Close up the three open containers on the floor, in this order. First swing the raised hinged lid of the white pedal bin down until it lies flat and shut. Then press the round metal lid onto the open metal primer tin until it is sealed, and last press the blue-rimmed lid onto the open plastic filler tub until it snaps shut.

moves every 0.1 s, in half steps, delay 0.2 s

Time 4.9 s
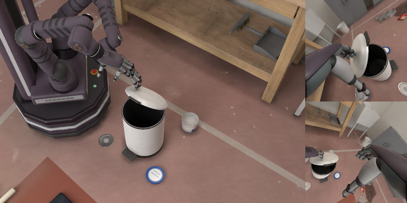C553 R455774494500600500599500513114t515476637i521609641m504609641r487610636l472611618e359755532 L458858547500600500407500538114t515525637i521391641m504391640r487390636l472389618e416774646

L458612446
L467612458
L477596471
L485576480
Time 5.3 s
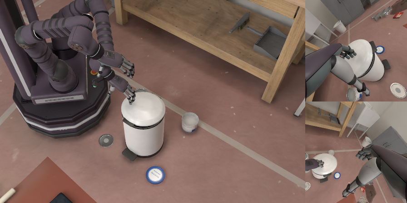C553 R455774494500600500599500513114t515476637i521609641m504609641r487610636l472611618e359755532 L451875537500600500407500538114t515525637i521391641m504391640r487390636l472389618e418780631

L491544489
L495526498
hold
Lm503498503
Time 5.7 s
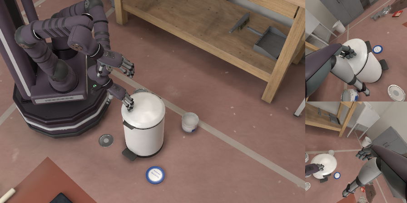C553 R455773495500600500599500513114t515476637i521609641m504609641r487610636l472611618e359755532 L449885533502600499407502537114t515525637i521391641m502392638r487390636l472389618e419784623

hold
Lm504497504
Lm505497504
Ri501500500r500490501l500498501 Lm505496504
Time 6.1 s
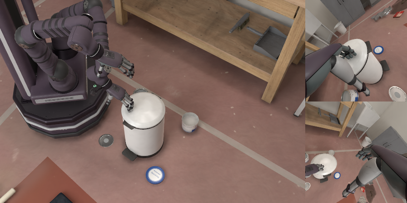C553 R455774495500600500599500513114t515476637i521609641m504609641r487610636l472611618e359755532 L449885533504600499407504537114t515525637i521391641m502392638r487390636l472389618e418784622

Ri502500500m501500500r501455493l499475508 Lm506496504
Ri502500500m502500500r502431468l501436497 Lm506495504
Ri502500500m502500500r503438442l505424462
Rr502469445l506451438 Lm506494503
Lm506493502
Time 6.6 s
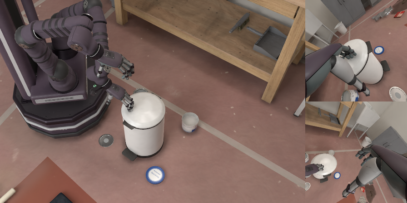C553 R455774495500600500599500513114t515476637i523609641m505609641r489563627l471580626e359755532 L449885533505600499407505536114t515525637i521391641m503393640r487390636l472389618e418784622

Rr501500489l502502479
Rr501500496l501502495 Lm505492502
R496510502498498501500t500510502i500488500m500488500 L498508505
R491532504497496503500t500511502r500500499 L498484510
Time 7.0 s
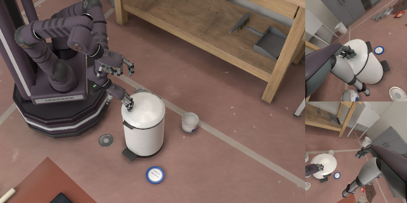C553 R455774495500600500599500513114t515475637i524609641m506609641r491532572l477531565e359755532 L449885533505600499407505536114t515525637i521391641m505392641r487390636l472389618e417784622

R482562508496492510500t500511502i500489500m500488500 L499452522m503493501
R472590510494484518500t500504501 L500414537502504510500
R463612511494476526500 L504390561500504506500m497502499
R457626512495474530500t500498499 L508392586499508503500m496505498
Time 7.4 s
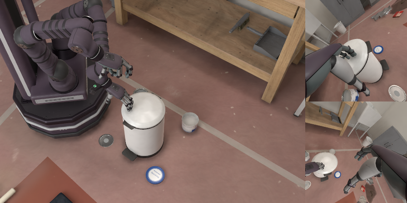C553 R454778495498600499599502515097t515485639i524597641m506597641r491532570l478532563e357755532 L448883534503600500407502537114t515525637i521391641m508386643r487390636l472389618e418783624

R455630511498474531500t500500499 L512412610501510502500m496505498
R455632511500476530500t500501500i500499500m500499500 L514432626501512502500m498503499
R454634509500478530500t500507502i500496500m500496500r500500498l500500498 L518450636501512502500
R455634511502480530500t500502500i500499500m500499500r499500500l500500499 L519460642501512502500
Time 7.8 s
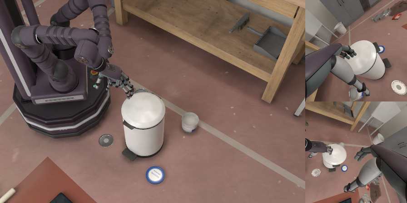C553 R447798496483598495594518528094t515486640i524595641m506595641r491532570l478532563e355756532 L449867546501600499409501541114t515524637i521391641m505389641r487390636l472389618e415774641

R453634511501482528500t500507501i500497500m500497500r500500498l500500498 L519464644501512502500
R453634513501484528500t500498499i500502500m500503500r500500501l500500501 L519464644500512500500
R455634512500486526500t500498499 L519466644502514499500
R455636512499488524500 L521466643502514499500
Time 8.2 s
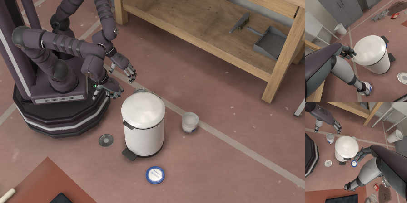C553 R439820497467594493586533539087t515491641i524593641m506593641r491532569l478532561e356756531 L452859568500600499412500547114t515525637i521391641m504391640r487390636l472389618e409768663

R456634514500488522500 L521466643501514502500e416490605
R457632516502488521500 L521466641501512502500e415494597
R461624516501490519500 L519468633501512502500e418500584
R465612515500492515500 L518472619500510500500e427504570
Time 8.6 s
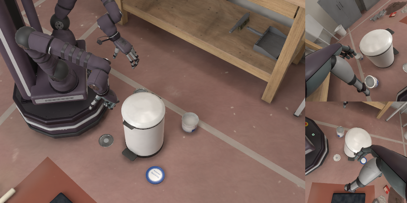C553 R431842499454588490577545545091t515489640i524595641m506595641r491532570l478532562e360756530 L456853591501600500416501554114t515525637i521391641m504391640r487390636l472389618e397765683

R469600513501492513500 L515476607500510500500e448518572
R471596512500492511500 L514476600501510502500e478550596
R471600514500492511500 L514476605501510502500e505594630
R470606517499492509500 L517472612501510502500e524638650
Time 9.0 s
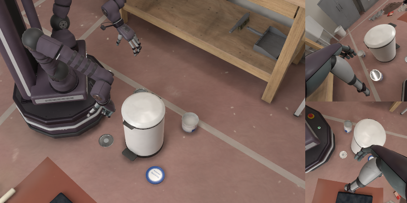C553 R425861501446583488569552550091t515489640i524595641m506595641r491532570l478532562e368756528 L459849612501600500419501559114t515525637i521391641m504391640r487390636l472389618e384765696

R473600518500492506500 L517470608500508500500e532660643
R475590517502494506500 L515472598500506500500e542672619
R478582516502494504500 L515476587500506500500e554682592
R478580516502494504500 L512480575e567688565
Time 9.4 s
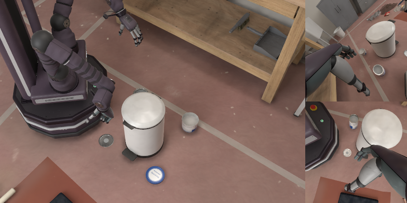C553 R420878504441580486564556553091t515489640i524595641m506595641r491532570l478532562e378757525 L461845628500600500423500564114t515525637i521391641m504391640r487390636l472389618e386783717

R479586517503492501500 L511484563501504502500e580690536
R478592520503492501500 L509488553503504501500e592696507
R478604525504490498500 L507494538503502501500e580656488
R478616529506488498500 Le554598484
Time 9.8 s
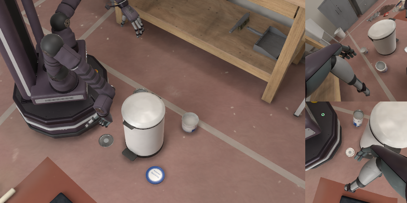C553 R417892506440578485560557556091t515489640i524595641m506595641r491532570l478532562e389760523 L463841641501600499425501566114t515525637i521391641m504391640r487390636l472389618e395813731

R477628533508486492500 L503500507
R481632538511484489500
R484632544513482484500
R490630548514480477500
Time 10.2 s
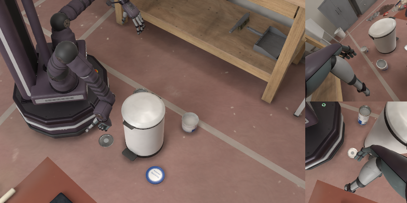C553 R413910511441579483557555561091t515489640i524595641m506595641r491532570l478532562e404768518 L464840646500600499426501567114t515525637i521391641m504391640r487390636l472389618e404833730

R496624552516480471500
R503616553518482464500
R509604553520484459500
R515590550521488457500
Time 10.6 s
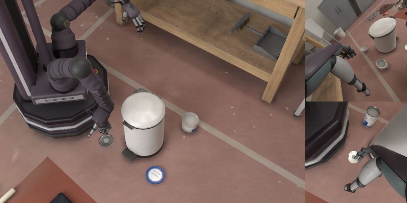C553 R412932518451586483554545571091t515489640i524595641m506595641r491532570l478532562e416783508 L464840646500600500426500567114t515525637i521391641m504391640r487390636l472389618e405833729

R520576548520494455500
R523566545519500453500
R525558539517508454500
R525552533514516457500
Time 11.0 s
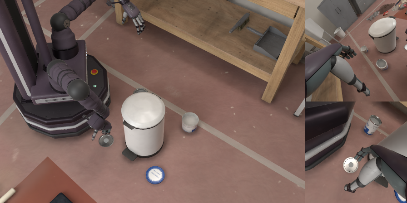C553 R415949527472596490556524579091t515489640i524595641m506595641r491532570l478532562e411801490 L464840646500600500426500567114t515525637i521391641m504391640r487390636l472389618e405833729

R521544524509520466500
R514534513505522476500
R507522506501516487500
hold
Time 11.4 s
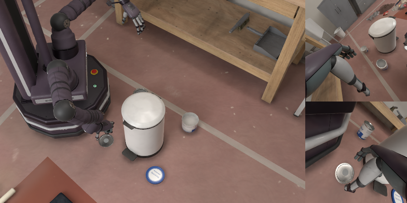C553 R420959533495600499564504577091t515489640i524595641m506595641r491532570l478532562e394819476 L464840646500600500426500567114t515525637i521391641m504391640r487390636l472389618e405833729

R500504500501504497500
hold
hold
R500498500500500500500
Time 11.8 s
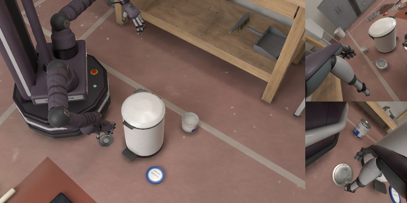C553 R421961534500600500570500572091t515489640i524595641m506595641r491532570l478532562e388825473 L464840646500600500426500567114t515525637i521391641m504391640r487390636l472389618e405833729

R500504500
R499522503
R497544503
R497566503
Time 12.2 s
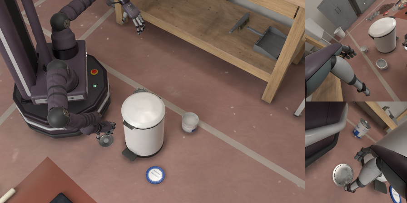C553 R421962534500600501570499571091t515489640i524595641m506595641r491532570l478532562e388826473 L464840646500600500426500567114t515525637i521391641m504391640r487390636l472389618e405833729

R497576503
R499570503
R498554501
R498538501
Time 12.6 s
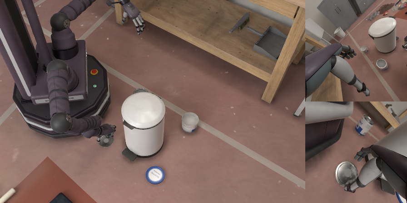C553 R421972535500600501570499572091t515489640i524595641m506595641r491532570l478532562e389835472 L464840646500600500426500567114t515525637i521391641m504391640r487390636l472389618e405833729

R500526500
hold
R500506500
hold
